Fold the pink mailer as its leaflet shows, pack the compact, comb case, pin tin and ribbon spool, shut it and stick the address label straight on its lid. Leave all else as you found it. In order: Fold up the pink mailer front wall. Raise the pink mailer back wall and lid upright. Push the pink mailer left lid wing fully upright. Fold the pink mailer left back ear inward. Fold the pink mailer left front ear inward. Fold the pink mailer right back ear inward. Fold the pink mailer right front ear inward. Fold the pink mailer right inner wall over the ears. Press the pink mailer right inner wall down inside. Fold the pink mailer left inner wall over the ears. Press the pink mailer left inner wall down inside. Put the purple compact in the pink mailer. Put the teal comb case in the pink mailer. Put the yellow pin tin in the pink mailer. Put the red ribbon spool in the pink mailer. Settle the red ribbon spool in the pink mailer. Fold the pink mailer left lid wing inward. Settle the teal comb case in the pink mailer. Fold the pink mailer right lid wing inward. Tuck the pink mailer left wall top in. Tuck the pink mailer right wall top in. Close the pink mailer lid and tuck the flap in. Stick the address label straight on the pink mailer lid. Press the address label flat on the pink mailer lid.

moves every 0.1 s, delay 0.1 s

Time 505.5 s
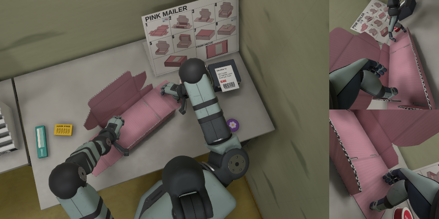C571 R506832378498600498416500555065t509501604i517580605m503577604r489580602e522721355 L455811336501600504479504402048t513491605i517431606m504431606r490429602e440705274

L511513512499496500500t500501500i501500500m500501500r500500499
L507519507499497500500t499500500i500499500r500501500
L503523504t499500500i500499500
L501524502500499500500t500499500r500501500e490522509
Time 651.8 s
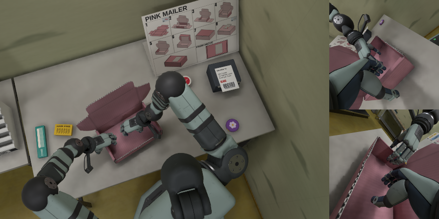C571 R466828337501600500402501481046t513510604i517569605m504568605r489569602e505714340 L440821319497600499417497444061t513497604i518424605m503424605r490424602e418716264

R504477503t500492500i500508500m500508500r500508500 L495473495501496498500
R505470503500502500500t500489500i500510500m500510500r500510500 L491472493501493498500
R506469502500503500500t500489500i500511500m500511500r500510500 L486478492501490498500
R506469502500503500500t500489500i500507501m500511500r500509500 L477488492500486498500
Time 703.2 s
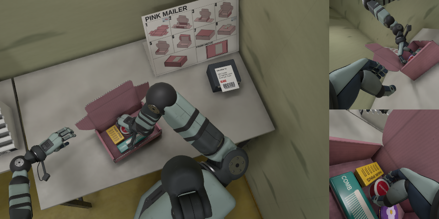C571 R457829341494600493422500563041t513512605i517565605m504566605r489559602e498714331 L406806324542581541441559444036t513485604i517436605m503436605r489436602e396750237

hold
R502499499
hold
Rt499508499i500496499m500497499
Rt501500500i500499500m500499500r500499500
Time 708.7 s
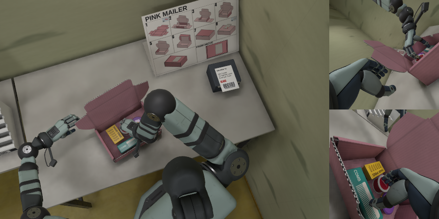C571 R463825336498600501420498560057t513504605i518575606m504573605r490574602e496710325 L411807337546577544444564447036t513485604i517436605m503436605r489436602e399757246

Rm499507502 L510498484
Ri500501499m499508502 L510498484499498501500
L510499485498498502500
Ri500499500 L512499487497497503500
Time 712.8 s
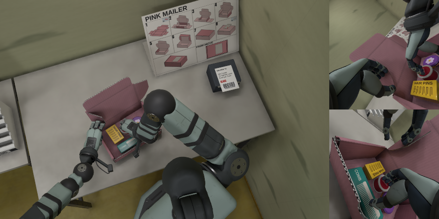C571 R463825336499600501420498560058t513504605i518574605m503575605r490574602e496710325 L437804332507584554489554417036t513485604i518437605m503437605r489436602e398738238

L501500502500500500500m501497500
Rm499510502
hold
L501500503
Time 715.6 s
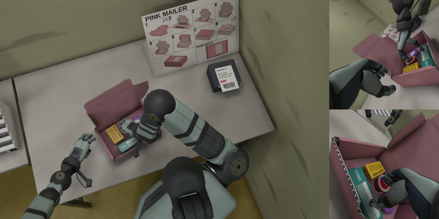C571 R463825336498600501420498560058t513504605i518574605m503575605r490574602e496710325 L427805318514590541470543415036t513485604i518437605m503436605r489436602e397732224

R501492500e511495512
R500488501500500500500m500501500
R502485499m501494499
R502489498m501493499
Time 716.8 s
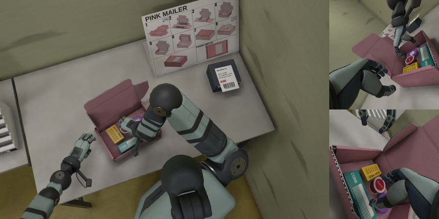C571 R464817336499600501418498558054t513505605i517572605m503572605r490572602e507701328 L428806317515591538467541415036t513485604i518437605m503436605r489436602e398730224

R517476508499494500500t500509500i500495500m500495500r500495500 L512500493493508504500
R520485511500492502500t500504500i500495500m500495500r500495500 L512502495493508504500
R523492514501489504500t500499500i500499500m500499500 L514502499494508503500
R526496517501488505500t500504500i500497500m500498500 L515502501494508503500
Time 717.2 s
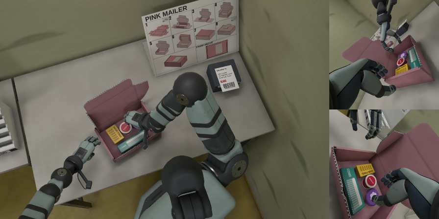C571 R471809340497600501413497549039t513513605i517565605m503565605r490565602e524697337 L433807314514595528455531416036t513485604i518437605m503436605r489436602e400725228

R527498518501488506500t500501500i500499500 L516502501494507504500
R527498517502488506500t500502500m500499500 L515502500494507504500
R526497516502487505500m500499500 L515502499495508504500
R524496516502487505500 L515501499495508504500
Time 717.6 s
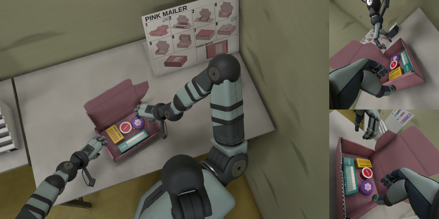C571 R482808348489599502406489533037t513515605i517564605m503564605r490564602e551704350 L439808315511598518445521419036t513485604i518437605m503436605r489436602e402721236

R524496517503488506500 L514501499494508503500
R524497518503488506500 L515503503495507503500
R524497517502487506500 L516504507496506503500
R521497519501487506500 L517505508497505503500
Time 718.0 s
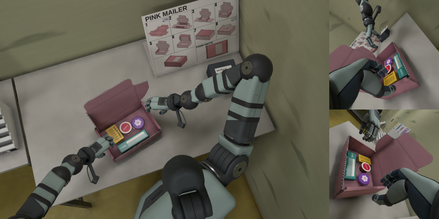C571 R491806354481598502403481517036t513515605i517564605m503564605r490564602e569710352 L444809315508599510436513424036t513485604i518437605m503436605r489436602e405718242

R516497520501488507500 L517506508497505503500
R510498522500489509500e519520502 L516506509497505503500
R506499523499489510500 L516506509497505503500
R504501524498488510500 L517506509498505503500
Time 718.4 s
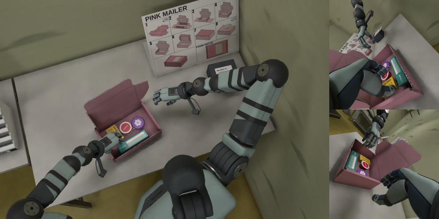C571 R498805365468595498405468498036t513515605i517564605m503564605r490564602e582719351 L452812319504600504429506429036t513485604i518437605m503436605r489436602e411718254

R504501523498488510500 L516506508498505502500
R503501523499488511500 L514508507498505502500
R502500523499489511500 L512509506498504502500
R502500523498489511500 L508513503
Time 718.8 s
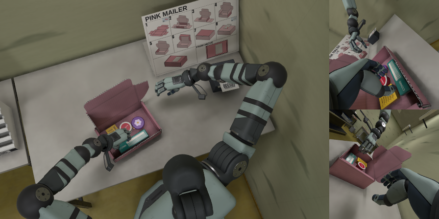C571 R499806375455588489413453482036t513515605i517564605m503564605r490564602e583731356 L458815323500600501424501435036t513485604i518437605m503436605r489436602e416719263

R500500522498489510500 L505517501
R491502519499492508500 L503518500
R480502515498495507500 L503518500
R475501514498496507500 L503518501
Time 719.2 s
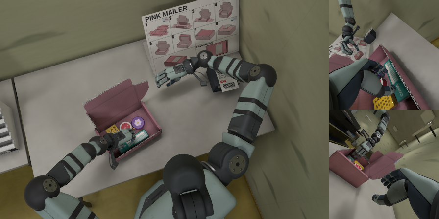C571 R497806385445581480424442472036t513515605i517564605m503564605r490564602e576744361 L461822324500600500424500435036t513485604i518437605m503436605r489436602e416724267

R476501513498496506500 L503516501
R485501508498497504500 L502510500
L501503499
hold
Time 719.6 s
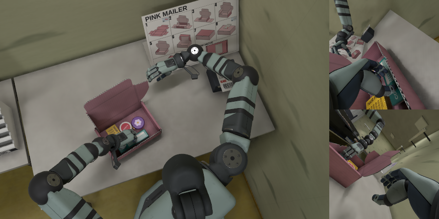C571 R488807390441577474430436470036t513515605i517564605m503564605r490564602e569754364 L462828325500600500424500435036t513485604i518437605m503437605r489436602e417728270

hold
hold
hold
R499499498 L499499498
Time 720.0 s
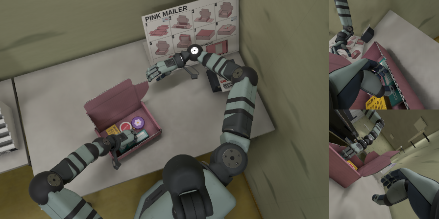C571 R489807389441576474430435470036t513515605i517564605m503564605r490564602e569753364 L462828325500600500424500435036t513485604i518437605m503437605r489436602e417728270

R498499497 L499499497
hold
hold
hold
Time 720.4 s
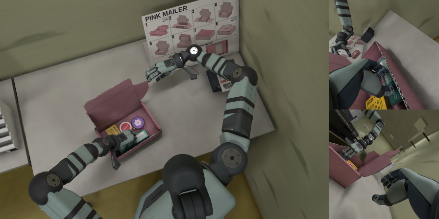C571 R488807389441576474430435470036t513515605i517564605m503564605r490564602e569753364 L461828325500600500424500435036t513485604i518437605m503437605r489436602e416727269

L500501499
L500506499
L500509498
R500499498 L499511498i500499501
Li500498501
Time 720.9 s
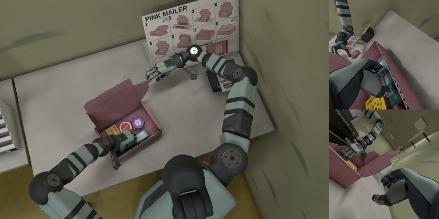C571 R488807389441576475430435470036t513515605i517564605m503564605r490564602e569753364 L462828325500600501424500435036t513486604i518438605m503437605r489436602e417728270

L499510497t500498501m500499501
Lt500497501i499496501
hold
Lt500497501m500498501
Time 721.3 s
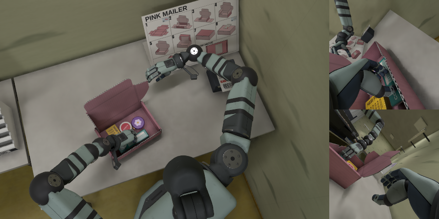C571 R488807389441576475430435470036t513515605i517564605m503564605r490564602e569754364 L462828325500600500424500435036t512486605i517438605m503437605r489436602e417728270

Lt500497500i500495500
Lt500496500
R497500498
R492500495 L498510497i500497501
R487499492
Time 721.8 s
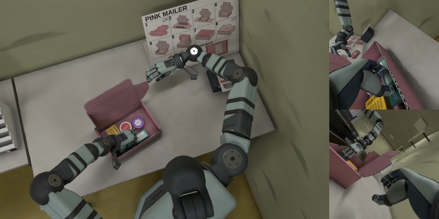C571 R487807388441576474430435470036t513515605i517564605m503564605r490564602e568753364 L462828325499600500424500435037t512486605i517435605m504437605r489436602e417728270

R485499491 L498509497
R488500490 Lt500496500
R498499488 Lt500496500
R505497485501500499500 Li500499500
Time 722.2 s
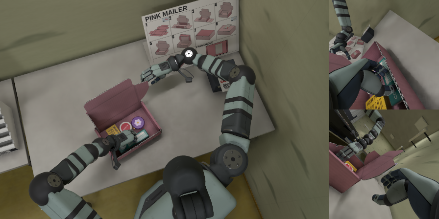C571 R482807385441576474430436470036t513515605i517564605m503564605r490564602e567750365 L462828325500600500424500435037t513485605i517435606m504436606r489436602e417728270

R509498484501501499500 Lm499499500
R508498484501502498500
R507498484501502497500i500499500 Lt500496499i501500500
R506498484501503497500 Lm500499500
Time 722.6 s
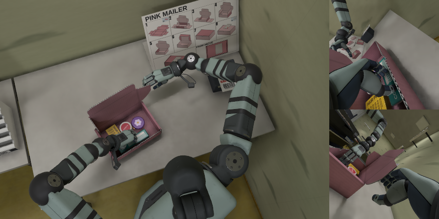C571 R486806378442578477428437471036t513515605i517564605m503564605r490564602e572743363 L462828325500600500424500435037t513486605i517435606m503436605r489436602e417728270

R505498483502504496500 Lt500495499i500501500
R504498482502505495500e515485492
R501498481502505495500
R497499480501506496500i501501500 Lt500496500
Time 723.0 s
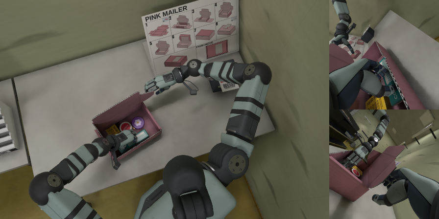C571 R488806372445582482422443475035t513515605i517562605m503564605r490564602e578737360 L462828325500600500424501435038t513486604i518435605m503436605r489436602e416728270

R494499481501507497500 Lt500494500i500503500m500501500
R491499482500509498500i502504501 L499509497t500491499i500505500m500502500
R488499484500512499500i502506501
R487498485500514500500i501507501
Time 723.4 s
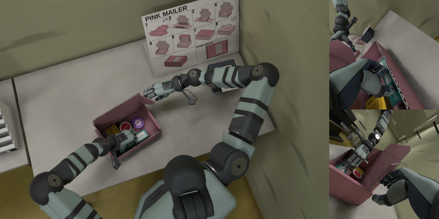C571 R486806365447584490417446484034t513515605i517559605m503564605r490564602e581735358 L462828325500600500424500435036t513485604i518436605m503437605r489436602e417728270

R487497487500515500500i501508501 Lt500495500
R486496488500516500500i501508501 L498510496t500499500i500502500
R485496489500516500500 L498510496t500501500m500499500
R485496490500516500500i501506500m501503501 Li500499500
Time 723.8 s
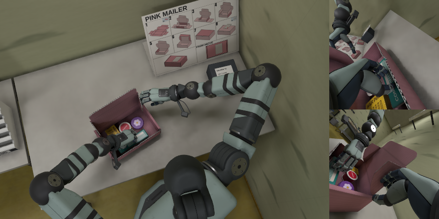C571 R481805361446584502416446504035t513515605i518564606m503561605r490564602e580735358 L462828325500600501424501435030t513481604i517439605m503438605r489436602e416728270

R483497493501516500500i500504500 Lt500501500
R485498496501514500500m500501500 L498510496t500502501
R490499498500508501500i500502500
Lt500503501
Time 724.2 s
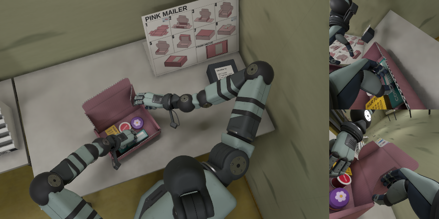C571 R475804359448584514418446521037t513515605i518566606m503563605r490564602e574736361 L462828325500600501424501435030t513481603i517438605m503438605r489436602e417728270

Ri500501500
R498499500500500500500m500502500
Li500499501
Ri500500499
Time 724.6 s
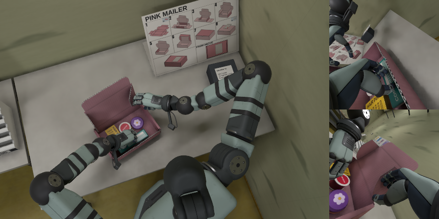C571 R475804359448584514419446522037t513515605i518566605m503563605r490564602e574736361 L462828325500600501424501435030t513481604i517438605m503438605r489436602e417728270

Ri500499500
Li500498500
Rm500503501
Ri500499500
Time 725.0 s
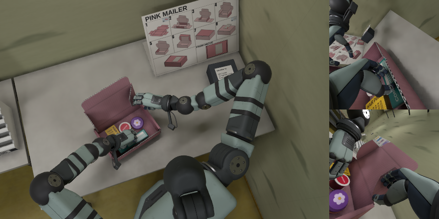C571 R475804359448584514419446522036t513515605i518565605m503563605r490564602e574736361 L462828325500600501424501435031t513481604i517438605m503437605r489436602e417728270

R496500500i500499500
R495500500
R494500500
hold
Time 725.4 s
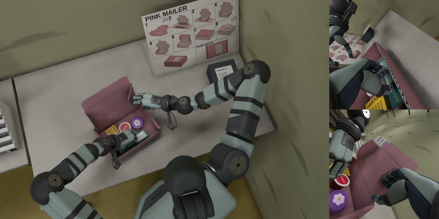C571 R474804359448584514419446522036t513515605i518564605m503563605r490564602e573736361 L462828325500600501424500435031t513481604i517438605m503437605r489436602e417728270

R496499500
hold
Rm501504501
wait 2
R505500500500499499500
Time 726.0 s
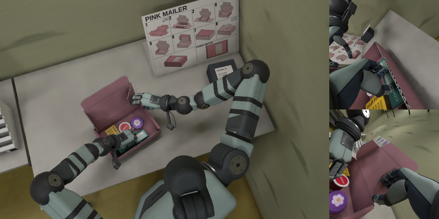C571 R474804359448584514419446522036t513515605i518564605m503563606r490564602e573736361 L462828325500600501424500435031t513481604i517438605m503437605r489436602e417728270

R513500500499498498500
R517500500499498497500
R518500500499498497500m500501500
R518499501499498497500m500499499
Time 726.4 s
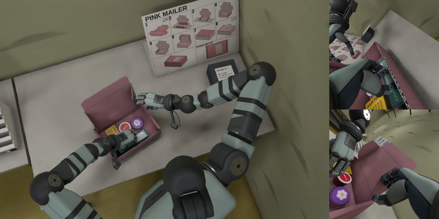C571 R480804359450586512417449520037t513515605i518563605m504566606r490564602e581735358 L462828325500600501424500435031t513481604i517438605m503437605r489436602e417728270

R518499501499498496500m500498499e524501487
R516498501499499495500
R516498500499499495500m500498500
R516497501499499494500
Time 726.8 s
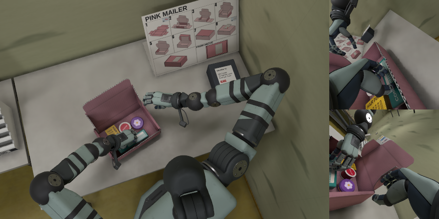C571 R488804359455589510413454519036t513515605i518564605m504565605r490564602e590734352 L462828325500600501424500435031t513481604i517438605m503437605r489436602e417728270

R514497502499499494500e500477492
R509498501
hold
hold
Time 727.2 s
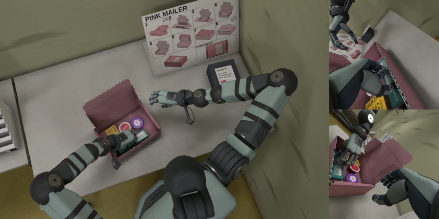C571 R493803360460591508411459519036t513515605i518564605m504563605r490564602e591728350 L462828325500600501424501435031t513481604i517438605m503437605r489436602e417728270

hold
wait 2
R499500500
hold
hold
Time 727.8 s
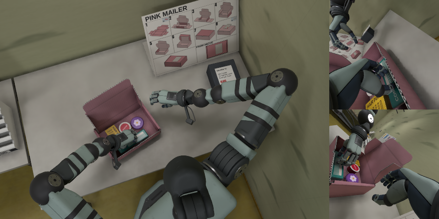C571 R493803360460591508411459519036t513515605i518564605m504563605r490564602e591728350 L462828325500600501424500435031t513481604i517438605m503437605r489436602e417728270

hold
L500491499
L499482498500499500500
L494473497503498498500t500502500m500499500
L487472492504496497500
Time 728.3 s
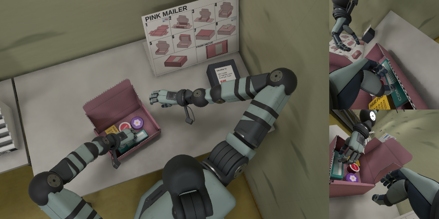C571 R493803360460591508411460519036t513515605i518564605m504563605r490564602e591728350 L461823325500600500424500435034t513484604i517437605m503437605r489436602e416723266

L483470491504494496500t500501500
L481471490504494495500
L476482488506494494500
L471494485508493493500
